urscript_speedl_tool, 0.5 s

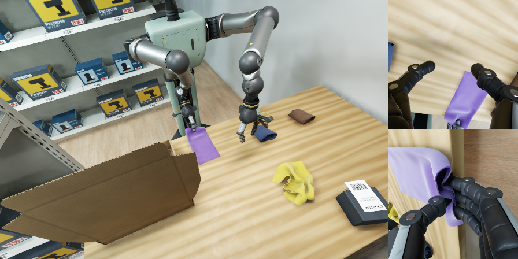R -100 788 706, 23 77 -60, -27 64 72, 1, tips 0 -10 146, 23 2 147, 0 8 148, -23 4 146. L 166 623 491, -2 97 -24, -77 -17 -62, 49, tips 0 34 145, 23 -103 129, 0 -33 147, -23 -103 129. Base. Camera 805, -9 74 66, 99 12 0

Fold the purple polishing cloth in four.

speedl(in_tool([0.002, 0.002, 0.000, 0.00, 0.00, 0.00]), a=5) # right
rq_move(255) # right
set_thumb([0.000, 0.025, -0.012]) # right
set_index([0.000, -0.010, -0.006]) # right
set_middle([0.000, -0.014, -0.006]) # right
set_ring([0.000, -0.006, -0.005]) # right
speedl(in_tool([0.000, 0.000, 0.000, 0.00, 0.00, 0.00]), a=5) # left
rq_move(154) # left
set_thumb([0.000, 0.000, 0.000]) # left
set_index([0.000, 0.000, 0.000]) # left
set_middle([0.000, 0.000, 0.000]) # left
set_ring([0.000, 0.000, 0.000]) # left
set_base([0.000, 0.000, 0.000])
